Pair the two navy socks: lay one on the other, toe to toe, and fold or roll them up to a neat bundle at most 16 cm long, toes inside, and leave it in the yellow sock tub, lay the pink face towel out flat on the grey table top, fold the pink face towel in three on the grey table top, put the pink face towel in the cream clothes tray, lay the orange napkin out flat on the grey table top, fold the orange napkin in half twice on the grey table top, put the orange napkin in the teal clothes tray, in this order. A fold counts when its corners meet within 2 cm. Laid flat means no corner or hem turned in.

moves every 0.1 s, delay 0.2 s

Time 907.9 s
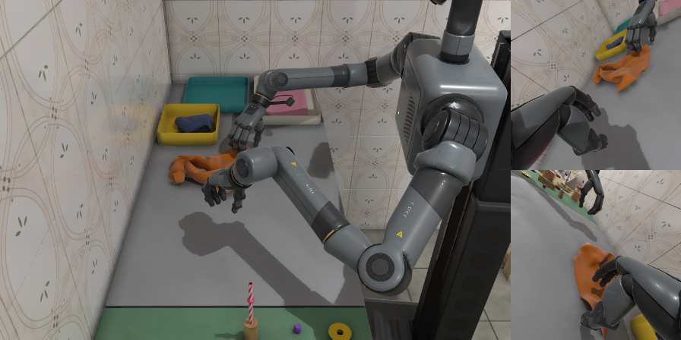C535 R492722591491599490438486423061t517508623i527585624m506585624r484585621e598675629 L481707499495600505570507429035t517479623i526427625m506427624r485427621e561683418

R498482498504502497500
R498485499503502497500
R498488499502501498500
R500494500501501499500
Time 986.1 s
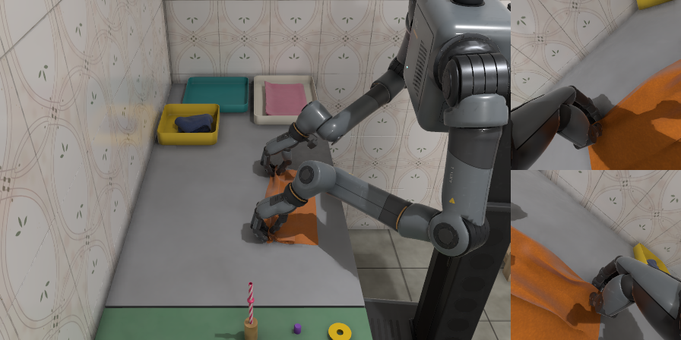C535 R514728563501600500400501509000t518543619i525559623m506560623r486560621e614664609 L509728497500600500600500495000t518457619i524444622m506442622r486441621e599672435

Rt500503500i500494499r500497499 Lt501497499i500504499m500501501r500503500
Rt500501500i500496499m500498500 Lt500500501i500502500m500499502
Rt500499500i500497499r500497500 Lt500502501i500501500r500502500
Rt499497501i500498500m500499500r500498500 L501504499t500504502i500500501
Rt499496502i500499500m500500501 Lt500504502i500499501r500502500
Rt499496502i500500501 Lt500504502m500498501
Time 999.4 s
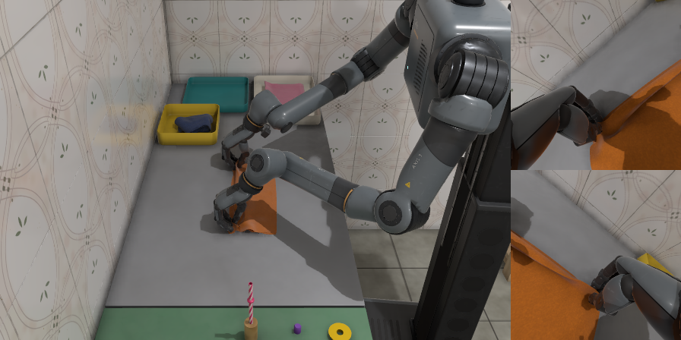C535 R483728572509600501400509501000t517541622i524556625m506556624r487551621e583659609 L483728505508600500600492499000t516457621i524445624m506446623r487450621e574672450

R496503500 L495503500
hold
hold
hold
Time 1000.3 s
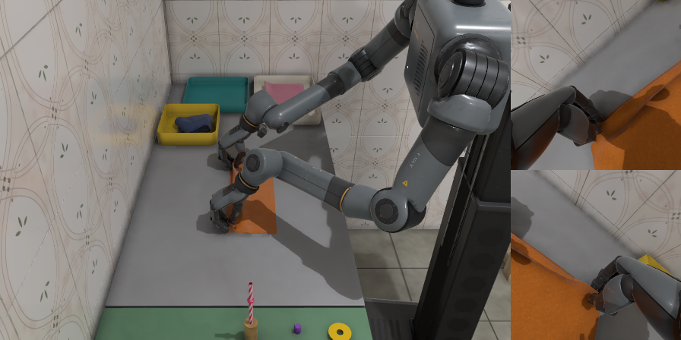C535 R481728572509600501400509501001t517540622i524557624m506558624r487556621e582659608 L480728505508600500600492499000t517458621i524444624m506444623r487444621e572671450

R496501500i501510501m500507501 L496502500t500510502i501490502m500491502
R497502501t500496501i501508501 L497502500t500503501i501492502m500493502
Rt501500500 Lm500494502
Rt500501500i500504501m500502501 Li500494501
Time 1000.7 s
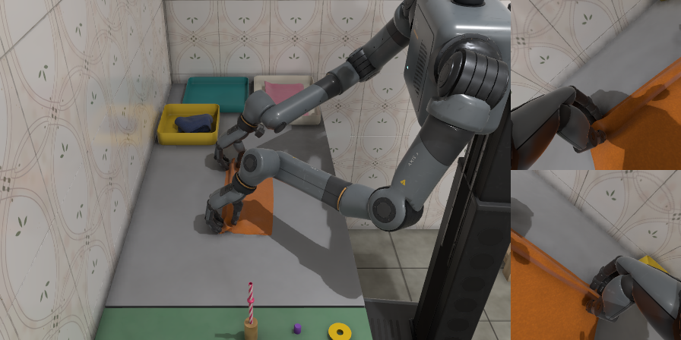C535 R479728572509600501400509501022t516527624i525565624m506566624r486565621e580659607 L479728505508600500600492499021t517473624i525435624m506435624r486434621e571671451

Rt500501500
Rm500501501 Li500496501m500497502
Rt500495500i501508501m500506501r500506500 Lt500504500i501492501m500493502r500496500
R498503500t500492500i501512501m500510501r499508500 L497503500t500508500i501488500m500488501r499493500
R496503500t500493500i501513500m500511500 L496503500t500507500i501488500m500487501
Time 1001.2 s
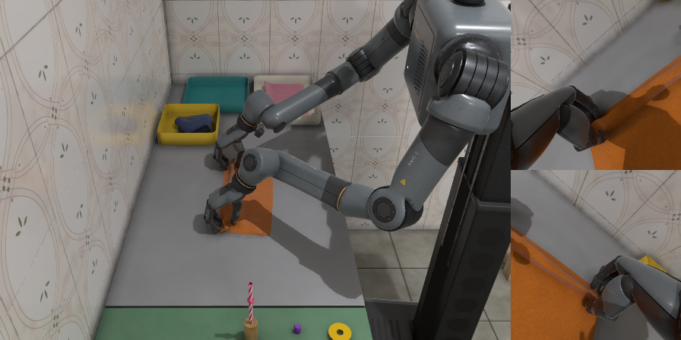C535 R479728572509600501400509501026t517526624i526569625m506568625r486568621e580659607 L479727505508600500600492499026t517474624i526430625m506432625r486432621e571671451

R495503500i501510500m500509500 L495503500
R496503500 L496503500m500493501
R496503500 L496503500i500499500
R496503500i500502500m500501500 L497503500i500498500m500494501
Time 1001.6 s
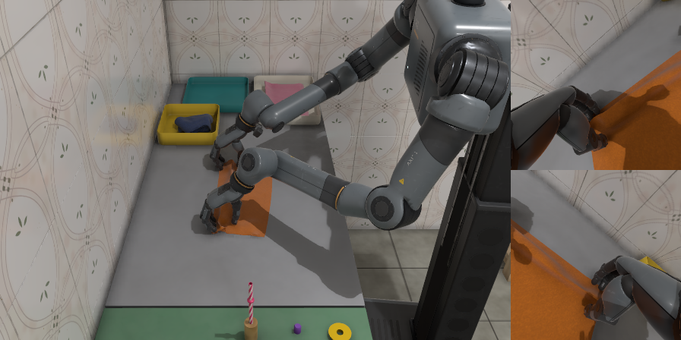C535 R478727572509600501400509501040t517521624i526578625m506577624r485573621e579659607 L477727505508600499600492499040t517479624i526421625m506424624r485427621e570670451

Ri500500501m500500501 Lt500494499i500501500m500499500r500501500
Rm500499501 Lt501489498i500505499m500503499
Ri500499501m500498501 L499503501t501485497i499508499m500505499
Ri500499500 Lt501487497i499508499
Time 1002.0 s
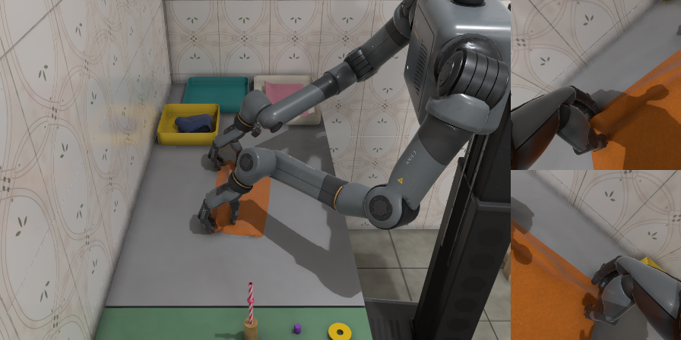C535 R477727572509600501400509501040t517520624i526576625m506576625r485573621e578659606 L477727505508600499600492499032t517472623i526423624m506424624r485428621e569670452

Ri500499500m500498500 Lt500492498m500503500r500501500
Ri500499500 L500502500t500498500m500502500r500502500
Ri500499500 Lt500503502i500500501m500501501
Ri500498500m500499500 Lt500505502i500499501r500502500
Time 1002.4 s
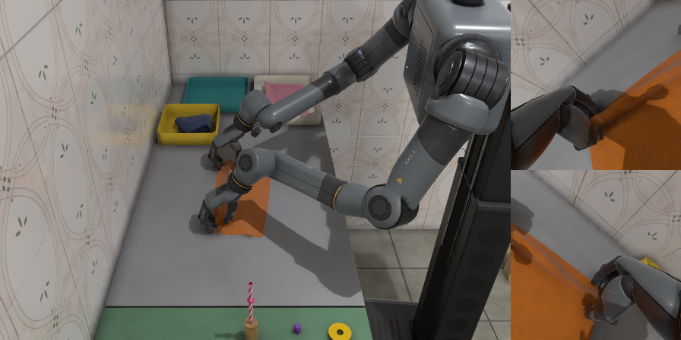C535 R476727572509600501400509501038t517520624i526575625m506574625r485573621e578659606 L476727505508600500600492499019t518464621i526429624m506429623r485430621e569670452

Rm500498500 Lt500505502m500501501r500503500
hold
Ri500498500 Lr500502500
Ri500498499 Lr500502500
hold
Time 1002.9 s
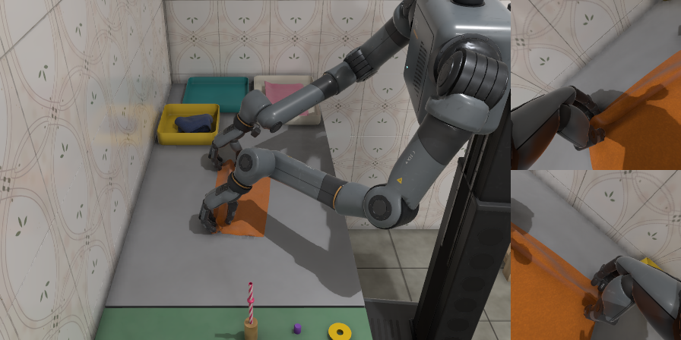C535 R476728572509600501400509501036t517520624i526572624m506572625r485573621e578659606 L476727505508600500600492499023t517469623i526429624m506430624r486434621e569670452

Lt499501500
R501503500
Rm500501500
Ri500501501 Lt500501500
hold
R501503500500500500500 L501503500500500501500
R501504500500500501500 L501504500500500502500
R501505500500500502500 L501504500501500502500
R501505500500500502500i500501500 L501504500500500502500
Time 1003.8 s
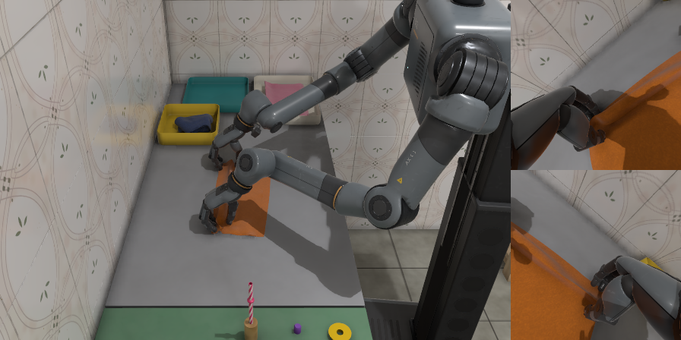C535 R476728572508600501400508501036t517520624i526572625m506573624r485573621e579659606 L476727505507600500600493499025t517470623i526429624m506430624r486434621e570670451

R502504500500500501500 L501504500500500502500
R501504500500501501500i500502500 L501505501500500502500
R501504500
R501504500500500500500 L501504500i500498500
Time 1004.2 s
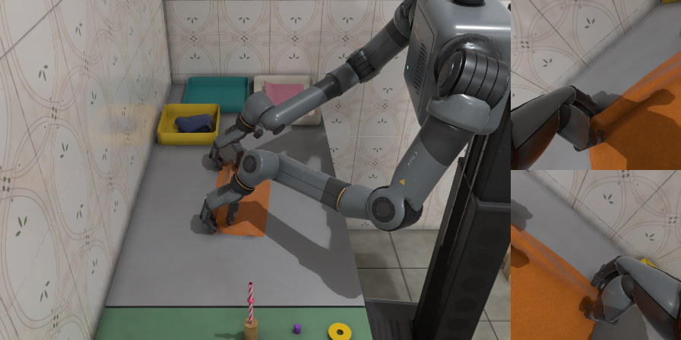C535 R477728572504600501400504501036t517520624i526573625m506573624r485573621e581660606 L476728505502600500600498499025t517470623i526429624m506430624r486434621e571671451

hold
R500505500
Rm500501501
hold
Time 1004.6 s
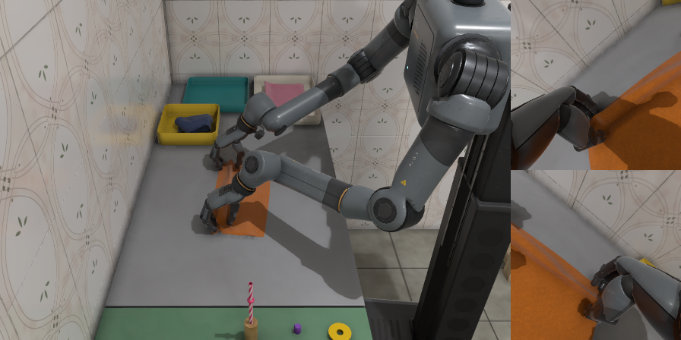C535 R477728572503600501400503501036t517520624i526573624m506573624r485573621e581660606 L477728505501600500600499499025t517470623i526428624m506430624r486434621e572671451

hold
Ri500501501 Lt497518500
Lt496526500
Lt496524500
hold
R500505500
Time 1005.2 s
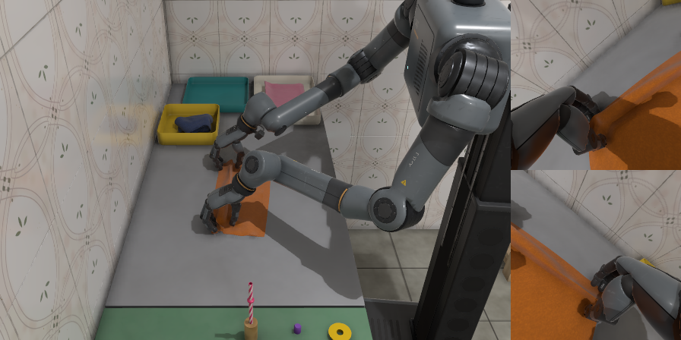C535 R477728572503600501400503501036t517520624i526573625m506573625r485573621e581660606 L477728505501600500600499499043t514488624i526428624m506430624r486434621e572671451

Ri500502500
Rm500502501
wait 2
L500504500500499500500
R500505500500500500500 L501505500
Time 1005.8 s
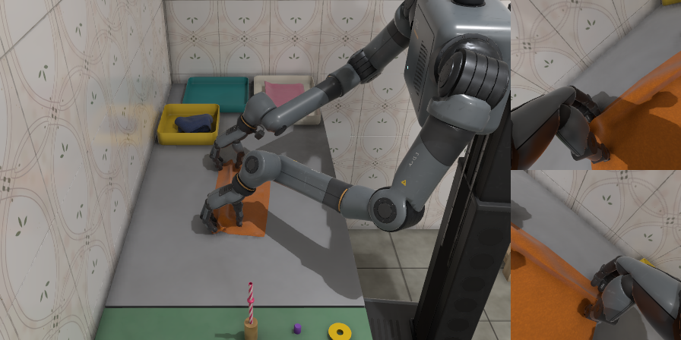C535 R477728572503600501400503501036t517520624i526573625m506573625r485573621e581660606 L477728505501600500600499499052t512497623i526428624m506430624r486434621e572671451

L501505500500500500500
R501504500
hold
hold
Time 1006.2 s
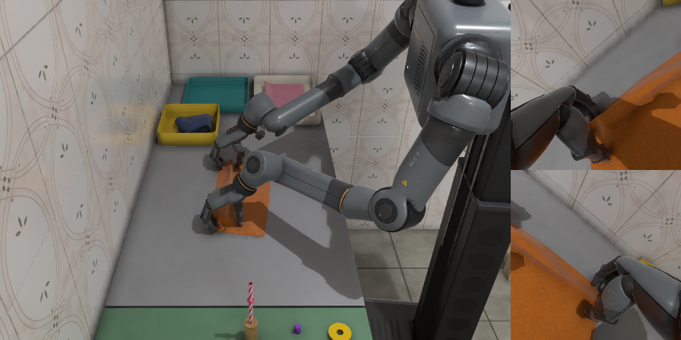C535 R477728572502600501400502501036t517520624i526573625m506573625r485573621e582660606 L477728505500600500600500499052t512497623i526428624m506430624r486434621e572671451

Rm500502501
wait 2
Lt499508500i501488501m500490501r499492500
hold
Lt499508499i501488500m500490501r499492500
Lt499508498i501493500m500490501r499491500
Rm500502500 Lr499491500
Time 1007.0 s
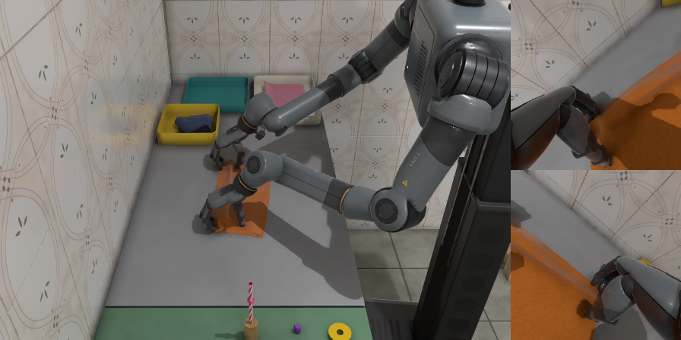C535 R477728572502600501400502501037t517520624i526574625m506573625r485573621e582660606 L477728505500600500600500499068t511505623i527418625m506423624r485426621e572671451

Lm500493501r499492500
Ri500499500
hold
hold
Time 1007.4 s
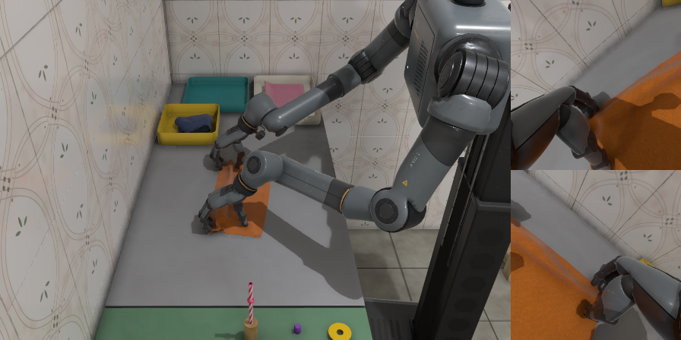C535 R477728572502600501400502501037t517520624i526574625m506574624r485573621e582660606 L477728505500600500600500499078t510511622i527415625m506418624r484417621e572671451

Rt499491500
Rt497480500 L499505500500500499500
hold
Rt498485500
Rt499493499
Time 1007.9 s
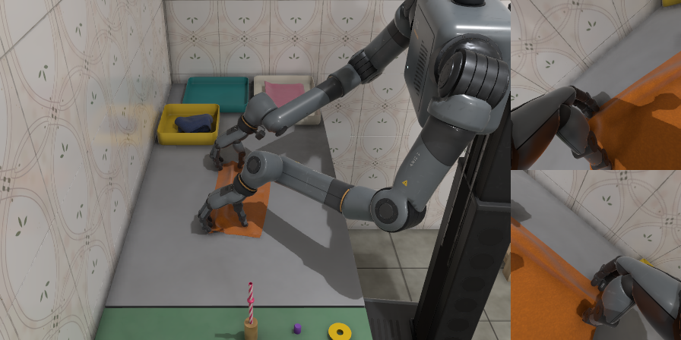C535 R477728572502600501400502501052t514505624i526573625m506574624r485573621e582660606 L477728505499600500600501499078t510511622i527415625m506418624r484416621e572671451

hold
hold
Rt500499500
hold
